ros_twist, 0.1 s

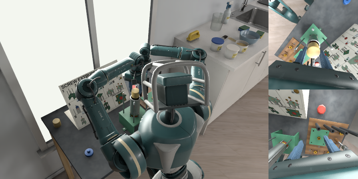R 472 -271 204, 1 0 -100, 38 -93 0, 70. L 349 -99 278, 0 -1 -100, 86 50 -1, 43. Base. Camera -301 483 1090, 55 -49 -68, -65 -76 2

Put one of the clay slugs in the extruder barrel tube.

right_twist: {linear: {x: 0.000, y: 0.000, z: 0.000}, angular: {x: 0.00, y: 0.00, z: 0.00}}
right_gripper: {position: 0.070}
left_twist: {linear: {x: -0.009, y: 0.002, z: -0.023}, angular: {x: 0.00, y: 0.00, z: 0.00}}
left_gripper: {position: 0.037}
cmd_vel: {linear: {x: 0.000, y: 0.000}, angular: {z: 0.00}}
